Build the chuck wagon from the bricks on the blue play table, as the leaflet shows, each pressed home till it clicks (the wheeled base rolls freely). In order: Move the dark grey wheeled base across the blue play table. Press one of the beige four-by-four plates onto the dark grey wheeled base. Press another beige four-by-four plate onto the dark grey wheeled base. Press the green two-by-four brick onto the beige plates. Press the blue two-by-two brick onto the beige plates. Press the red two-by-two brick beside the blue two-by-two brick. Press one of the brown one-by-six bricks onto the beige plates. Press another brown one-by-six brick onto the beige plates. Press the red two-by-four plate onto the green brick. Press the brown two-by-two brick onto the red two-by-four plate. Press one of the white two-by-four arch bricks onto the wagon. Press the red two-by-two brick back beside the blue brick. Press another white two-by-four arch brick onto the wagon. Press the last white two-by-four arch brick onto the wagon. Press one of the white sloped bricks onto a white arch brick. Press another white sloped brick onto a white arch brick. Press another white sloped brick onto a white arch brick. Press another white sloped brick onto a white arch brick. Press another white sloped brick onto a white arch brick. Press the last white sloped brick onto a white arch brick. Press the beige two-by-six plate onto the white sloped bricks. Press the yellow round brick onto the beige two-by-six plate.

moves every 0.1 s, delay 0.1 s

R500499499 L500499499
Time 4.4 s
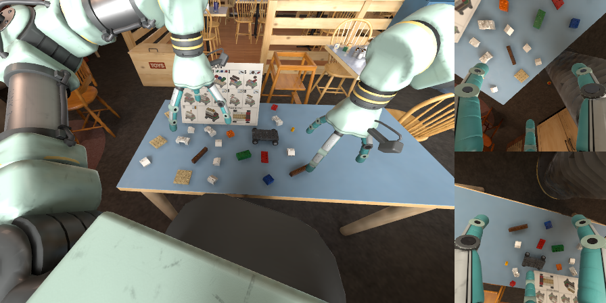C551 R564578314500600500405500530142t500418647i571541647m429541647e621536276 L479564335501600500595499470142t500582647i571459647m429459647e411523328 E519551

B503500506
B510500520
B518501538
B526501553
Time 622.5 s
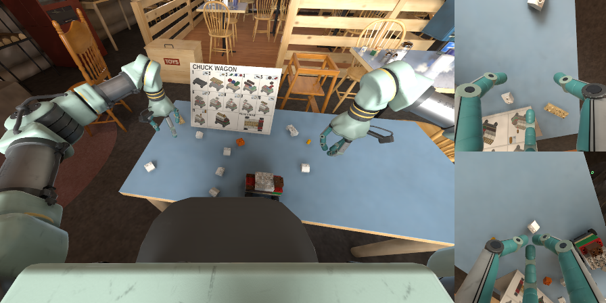C552 R590603334500600499405500470009t500488646i511506647m489506647e634552280 L436613371499600500400499490087t500552646i545474646m455474646e399558312 E500552

R522499480500506500500 B499500524
R522499479500507500500 B498500524
R523499478500507500500 B498500525
R523498477500507500500 L499498498 B498499525
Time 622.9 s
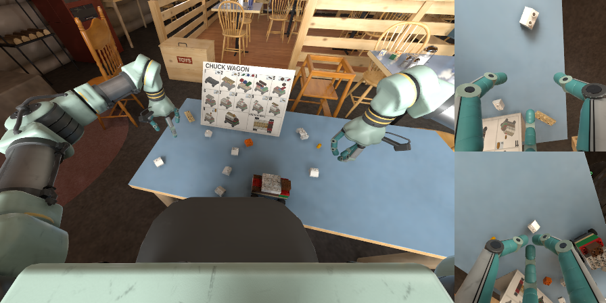C552 R597601328500600499403500477009t500488646i511506647m489506647e637551271 L435612371499600500400499491087t500552646i545474646m455474646e398556312 E500552

R523498477500507500500 B499499525
R522499477500507500500 B499500525
R521499477500507500500 B498500525
R520498476500506500500 B498500525
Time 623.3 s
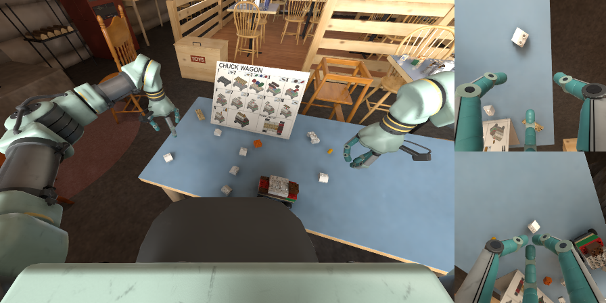C552 R604601322500600499401500484009t500488646i511506647m489506647e641550262 L435611372499600500400499491087t500552646i545474646m455474646e398556313 E500552

R520498475500506500500 B498499525
R520498475500506500500 B499499525
R519499476500507500500 B498500524
R518499477500507500500 B498500523
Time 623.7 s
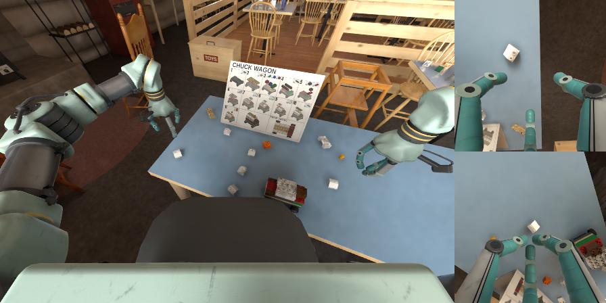C552 R612603313500600499400500490009t500488646i511506647m489506647e645551251 L436613369499600501400499490087t500552646i545474646m455474646e399558310 E500552

R516498477500506499500 B499500522
R515498477500506499500 B499499521
R515499478500506500500 B499499520
R514499478500506500500 B498500520
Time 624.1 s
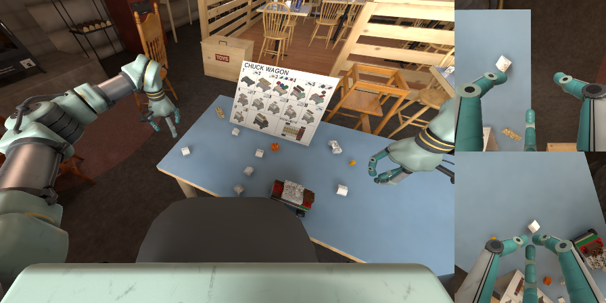C552 R618603306500600499400500498009t500488646i511506647m489506647e646550241 L436613369499600500400499490087t500552646i545474646m455474646e400558310 E500552

R513498479500505500500 B499500519
R511498480500504500500 B499500517
R510498482500504500500 B499500516
R510499483500504500500 B499500515
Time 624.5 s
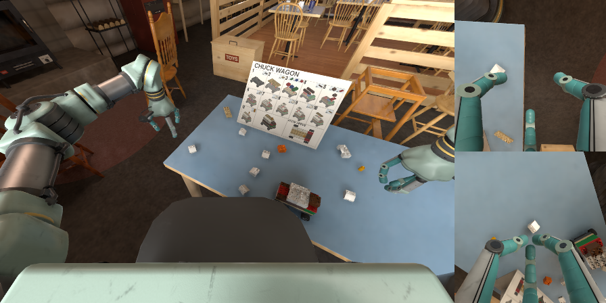C552 R622603299500600500400500504009t500488646i511506647m489506647e646549233 L437613371499600500400499491087t500552646i545474646m455474646e400558312 E500552

R508498484500504500500 B499499514
R507499486 B499499512
R507499487500503500500 B499500510
R505499489 B500500508
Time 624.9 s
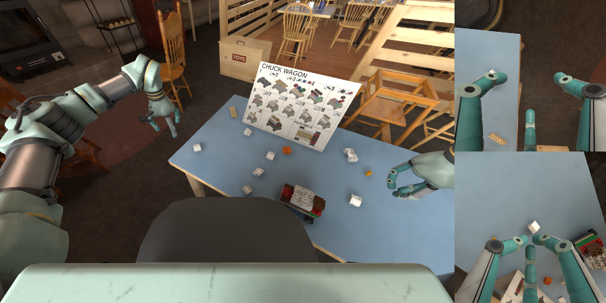C552 R625603294500600500400500508009t500488646i511506647m489506647e646548227 L437613371499600500400499491087t500552646i545474646m455474646e400558311 E500552

R504498490500502500500 B500500507
R503498492500502500500 B500500506
B499500504
R501498496
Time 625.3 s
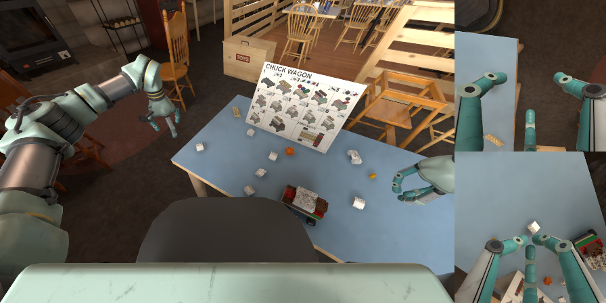C552 R627603291500600499401500510009t500488646i511506647m489506647e646547223 L438613371499600500400499492087t500552646i545474646m455474646e400558311 E500552

hold
R500499498
hold
hold
hold
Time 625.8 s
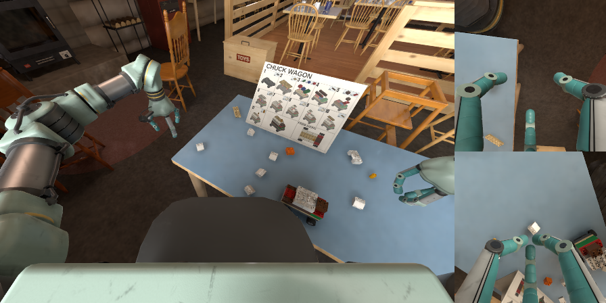C552 R627603291500600499401500511009t500488646i511506647m489506647e646547223 L438613371499600500400499492087t500552646i545474646m455474646e400558312 E500552

R501500505t500497500i502501500m498501500
R504501513t500489500i509506500m491505500
R508503524t500481500i516510500m484509500
R512504532t500476500i521512500m478512500
R515506540t500475500i524513500m476514500
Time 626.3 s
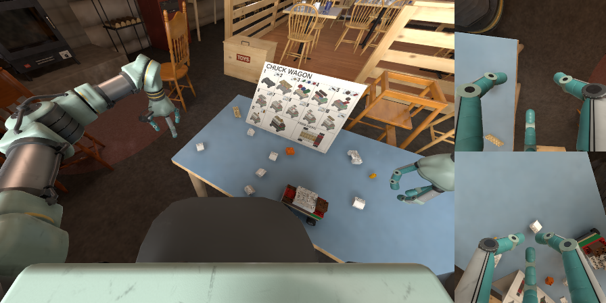C552 R629604294500600499401500511028t500477647i518511647m482511647e646547226 L438613371499600500400499492087t500552646i545474646m455474646e400558312 E500552

R517507545t500477500i522512500m478513500
R518508549
R519509550
R519510550
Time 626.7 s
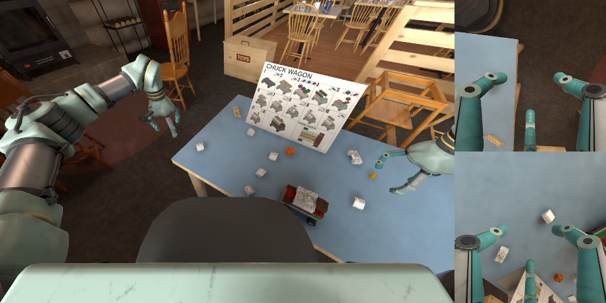C552 R634606307499600499401499511087t500448647i544525647m456526647e646550238 L438613371499600500400499492087t500552646i545474646m455474646e400558311 E500552

R519511550i501501500
R518514550
R517517550
R517522548
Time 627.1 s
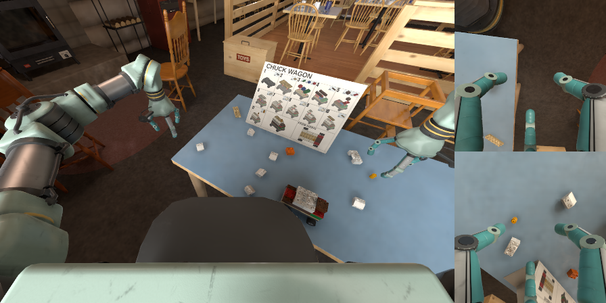C552 R640610323499600499401499511092t500446647i547527647m453527647e644553253 L438613371499600500400499492087t500552646i545474646m455474646e399558311 E500552

R517525545
R515526541
R513526536
R511521529
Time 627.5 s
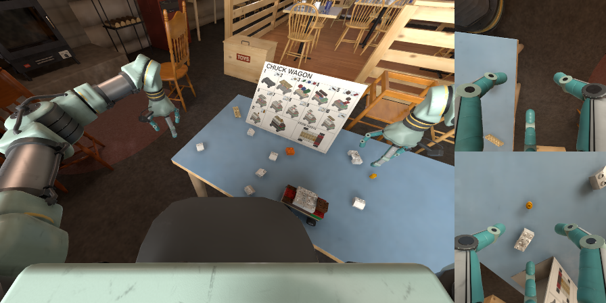C552 R646618338499600499401499511092t500446647i547527647m453527647e639558268 L438613371499600500400499492087t500552646i545474646m455474646e399558311 E500552

R509516522
R505509513
hold
hold
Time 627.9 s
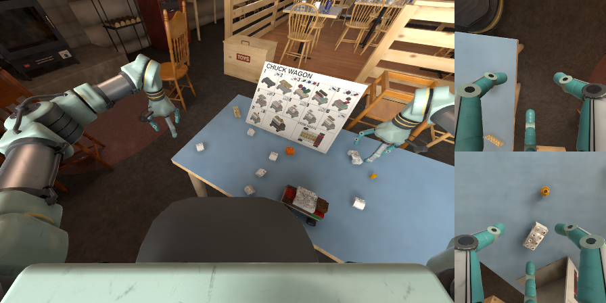C552 R649624346499600499401499511092t500446647i547527647m453527647e634561277 L438613371499600500400499492087t500552646i545474646m455474646e399558311 E500552

hold
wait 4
R499497499
hold
hold
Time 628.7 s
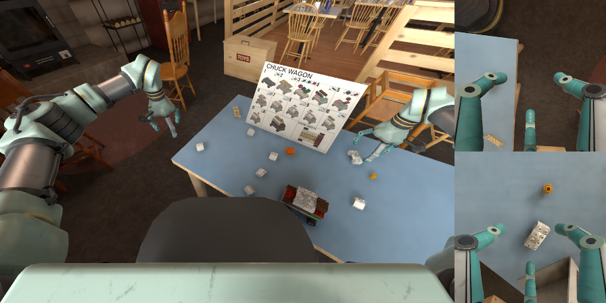C552 R649625347500600499401500511092t500446647i547527647m453527647e634561278 L438613371499600500400499492087t500552646i545474646m455474646e399558311 E500552

hold
R499504500
R499510500
R499516501500499500500
R499518502
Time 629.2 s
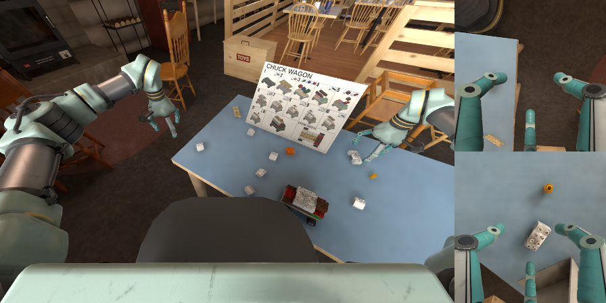C552 R649627348500600499401500511092t500446647i547527647m453527647e633562279 L438613371499600500400499492087t500552646i545474646m455474646e399558311 E500552

R499519502
R499519502
R500514500
hold
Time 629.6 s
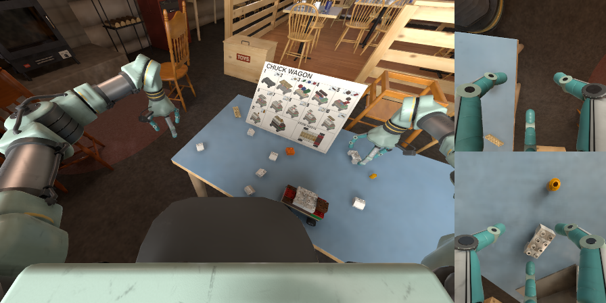C552 R649633348500600499401500510092t500446647i547527647m453527647e632565280 L438613371499600500400499492087t500552646i545474646m455474646e399558311 E500552

hold
R499499499
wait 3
R500498498
hold
hold
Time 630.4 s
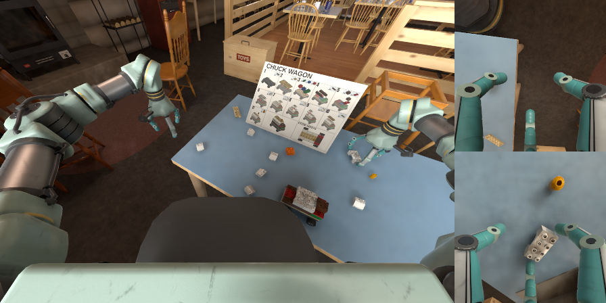C552 R650635348500600499401500510092t500446647i547527647m453527647e631566281 L438613371499600500400499492087t500552646i545474646m455474646e399558311 E500552

hold
Rt500504500i497498500m503498500
Rt500512500i490494500m509494500
Rt500512500i490494500m509494500
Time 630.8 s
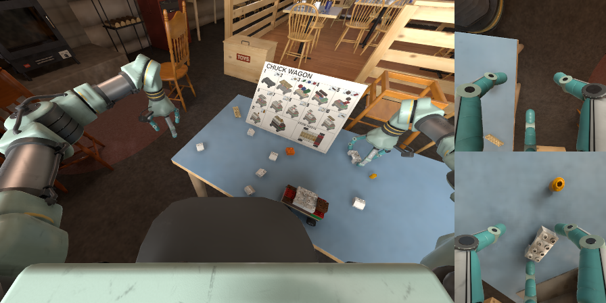C552 R650635348500600499401500510088t500448647i545526647m455526647e631566281 L438613371499600500400499492087t500552646i545474646m455474646e399558311 E500552

Rt500512500i490494500m510494500
Rt500503499i496498499m504498499
Rt500508498i486493497m514493497
Rt500516495i475487491m525487491
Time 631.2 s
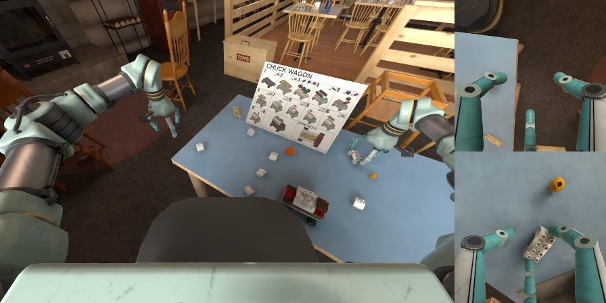C552 R650635348500600499401500510068t500460646i538520647m462521647e631566281 L438613371499600500400499492087t500552646i545474646m455474646e399558311 E500552

Rt500522492i467483486m533483486
Rt500514495i470488489m530488489
Rt500487505i498504502m503503502
Ri497507502m504507502
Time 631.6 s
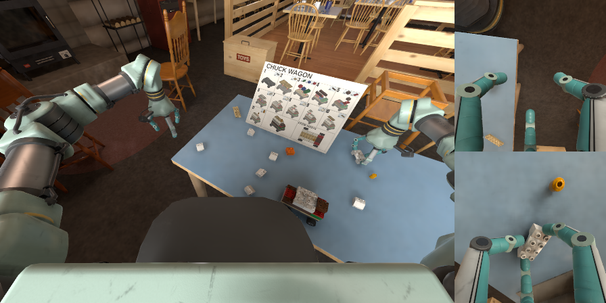C552 R650635348500600499401500510048t500480640i536509645m463510645e631566281 L438613371499600500400499492087t500552646i545474646m455474646e399558311 E500552

Rt500486505i496508502m505507502
Ri495506501m507505501
Ri493506500m509505500
Ri491505499m510505499
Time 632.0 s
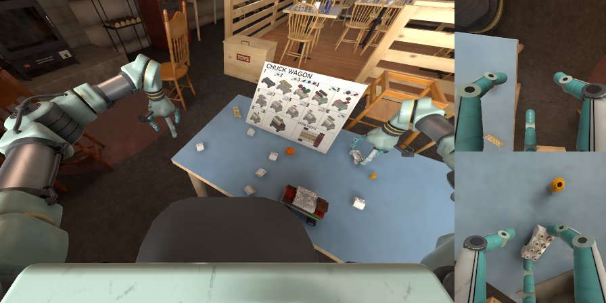C552 R650634348500600499401500510064t500463647i538517647m462518648e631566281 L438613371499600500400499492087t500552646i545474646m455474646e399558311 E500552

Ri490505499m511504499
Ri489504499m512503499
Ri488503499m513502498
Ri486500498m514500498
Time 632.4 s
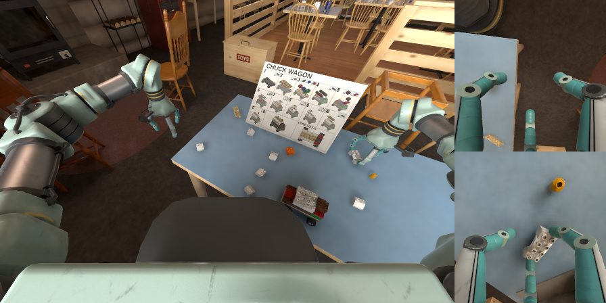C552 R650634348500600499401500510066t500463647i538522648m463522648e631566281 L438613371499600500400499492087t500552646i545474646m455474646e399558311 E500552

Rt500494500i491503498m509502498
Rt500487500i497506498m502506498
Rt500489500i498506498m501506498
R499499499i499503498m501504498
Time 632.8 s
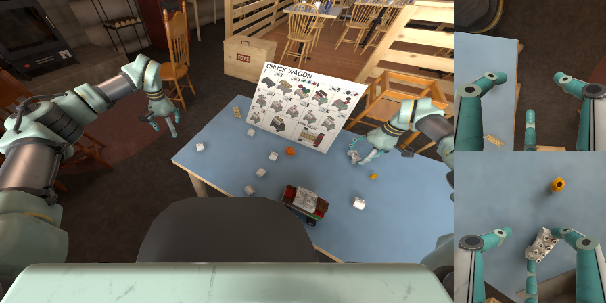C552 R650635348500600499401500510076t500454647i538527647m462526647e631566281 L438613371499600500400499492087t500552646i545474646m455474646e399558311 E500552

Ri499502499
Rm501501499
Ri499501500
Ri501498500m500501500
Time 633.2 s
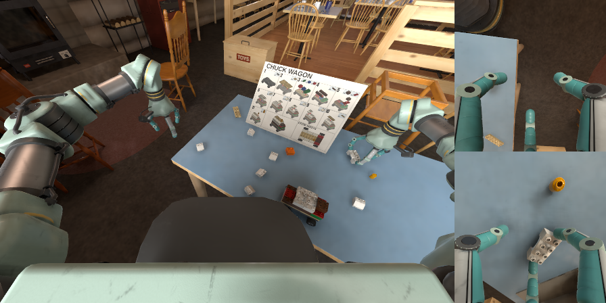C552 R650635348500600499401500510081t500451647i539530646m461529646e631566281 L438613371499600500400499492087t500552646i545474646m455474646e399558311 E500552

Ri502497501m500500501
Ri501499501m499499501
Ri502497501m497496501
Ri502497500m497496500
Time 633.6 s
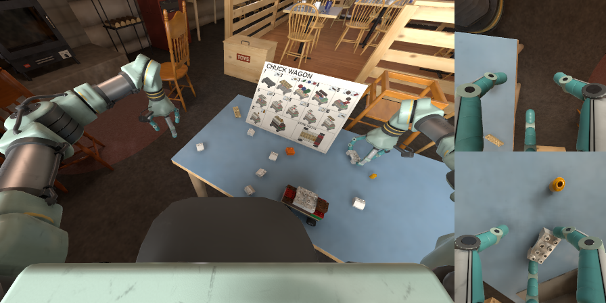C552 R650635348500600499401500510082t500451647i541528647m460529646e631566281 L438613371499600500400499492087t500552646i545474646m455474646e399558311 E500552

hold
Ri501499500
R498498499500499500500m499499500
R497498499500498500500
R496498500500497500500
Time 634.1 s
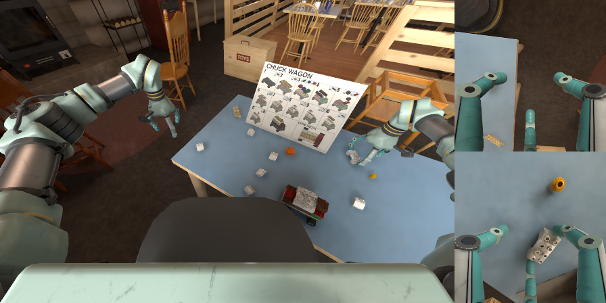C552 R650635348500600499400500510082t500451647i543525647m458525646e631566281 L438613371499600500400499492087t500552646i545474646m455474646e399558311 E500552

R495498500
R496498500500498499500
hold
hold
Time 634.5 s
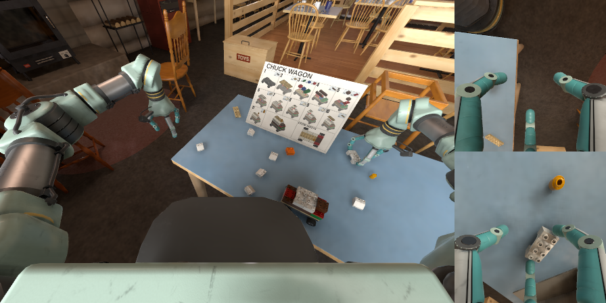C552 R649635349500600499400500507082t500451647i543525647m457525646e631566281 L438613371499600500400499492087t500552646i545474646m455474646e399558311 E500552

hold
Rt500504500i496498500m504498500
Rt500512500i490494500m511494500
Rt500501500i498499500m502499500
Rt500504499i494496499m506497499
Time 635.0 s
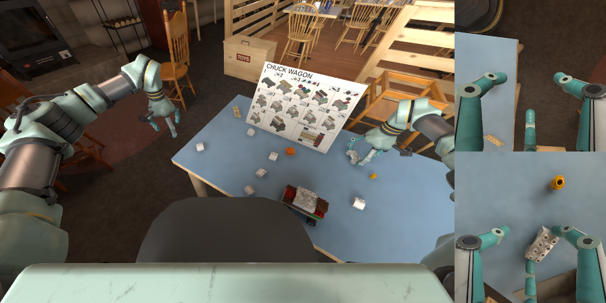C552 R649635349500600499400500507074t500456647i539523647m461522646e631566281 L438613371499600500400499492087t500552646i545474646m455474646e399558311 E500552

Rt500504498i491496498m508496498
Rt500506499
Rt500505500i490496499m510496499
Rt500503500i491497499
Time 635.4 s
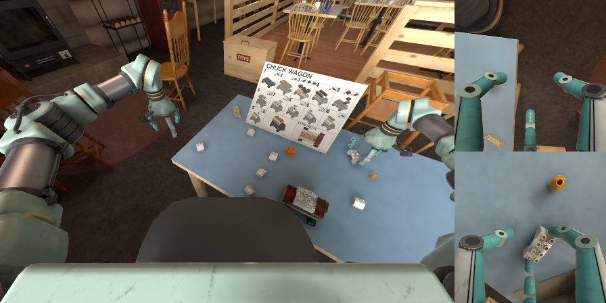C552 R649635349500600499400500507067t500461645i538520646m462519646e631566281 L438613371499600500400499492087t500552646i545474646m455474646e399558311 E500552

hold
hold
hold
hold
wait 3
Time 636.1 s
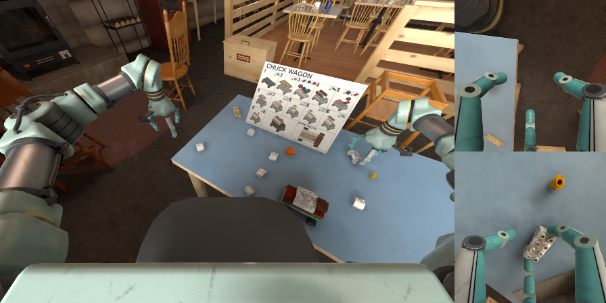C552 R649635349500600499400500507064t500464645i538518646m463518646e631566281 L438613371499600500400499492087t500552646i545474646m455474646e399558311 E500552

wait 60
R499494499
R499488498
R500480498
R500473498500499500500
R500467499501494500500
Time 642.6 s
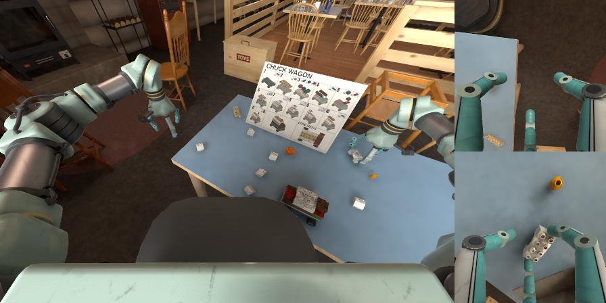C552 R649632349500600499400500507064t500464645i538518646m463518646e632565280 L438613371499600500400499492087t500552646i545474646m455474646e399558311 E500552

R499463499500487501500
R498461499500481501500
R497461498500478500500
R491463496500477500500
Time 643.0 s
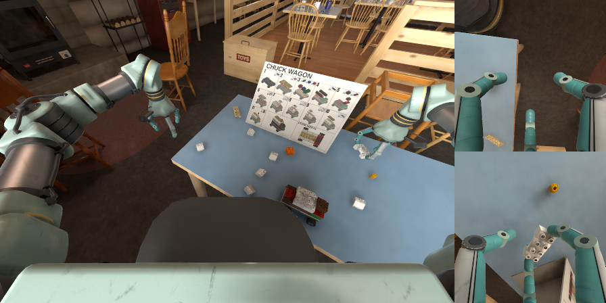C552 R649622349500600499400500496064t500464645i538518646m463518646e633560280 L438613371499600500400499492087t500552646i545474646m455474646e399558311 E500552

R485467494500476500500
R476475491500475500500
R470484489500475500500
R465491486500475500500
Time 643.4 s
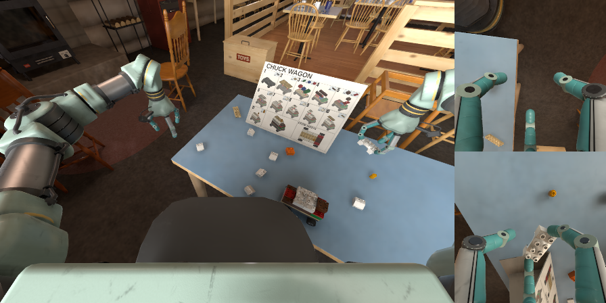C552 R645612347500600500404500471064t500464645i538518646m463518646e635555277 L438613371499600500400499492087t500552646i545474646m455474646e399558311 E500552

R463495485500476501500
R463497484500476501500
R463498484500476501500
R463498484500475500500
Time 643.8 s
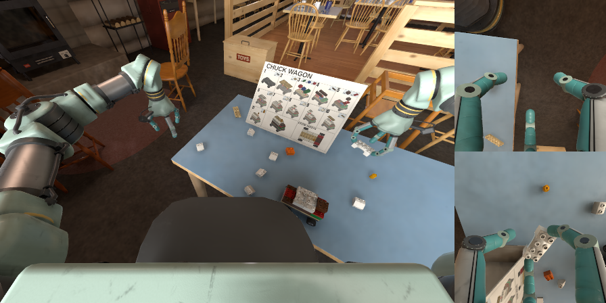C552 R635610343500600500415500447064t500464645i538518646m463518646e637554272 L438613371499600500400499492087t500552646i545474646m455474646e399558311 E500552

R464497485499475500500
R463497485499475500500
R463498486499475501500e500496500
R462499485500476501500
